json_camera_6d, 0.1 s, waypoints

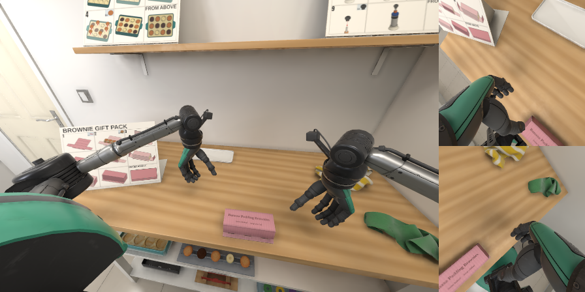R 244 179 410, -48 76 44, 87 34 36, 79, tips 15 0 125, 21 94 125, 4 94 126, -12 95 122, -27 93 108. L -53 100 528, 51 81 29, 75 -26 -60, 69, tips 15 -5 124, 21 -89 125, 4 -89 125, -13 -89 122, -27 -91 109. Base. Head 28 30. Camera 535, -2 -85 -53
{"right": {"position": [0.244, 0.179, 0.410], "rotation": [-0.124, -0.555, 0.823, 0.870, 0.338, 0.359], "gripper": 0.079, "thumb": [0.015, 0.000, 0.125], "index": [0.021, 0.094, 0.125], "middle": [0.004, 0.094, 0.126], "ring": [-0.012, 0.095, 0.122], "little": [-0.027, 0.093, 0.108]}, "left": {"position": [-0.053, 0.100, 0.528], "rotation": [0.415, -0.525, 0.743, 0.755, -0.258, -0.604], "gripper": 0.069, "thumb": [0.015, -0.005, 0.124], "index": [0.021, -0.089, 0.125], "middle": [0.004, -0.089, 0.125], "ring": [-0.013, -0.089, 0.122], "little": [-0.027, -0.091, 0.109]}, "base": [0.000, 0.000, 0.000], "head": [0.488, 0.524]}

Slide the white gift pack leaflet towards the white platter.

{"right": {"position": [0.248, 0.173, 0.396], "rotation": [-0.196, -0.546, 0.815, 0.872, 0.282, 0.399], "gripper": 0.096, "thumb": [0.015, -0.011, 0.123], "index": [0.021, 0.102, 0.125], "middle": [0.004, 0.105, 0.125], "ring": [-0.012, 0.105, 0.121], "little": [-0.028, 0.102, 0.104]}, "left": {"position": [-0.063, 0.079, 0.541], "rotation": [0.495, -0.516, 0.699, 0.729, -0.191, -0.657], "gripper": 0.070, "thumb": [0.015, -0.004, 0.124], "index": [0.021, -0.090, 0.125], "middle": [0.004, -0.090, 0.125], "ring": [-0.013, -0.090, 0.122], "little": [-0.027, -0.091, 0.109]}, "base": [0.000, 0.000, 0.001], "head": [0.486, 0.524]}
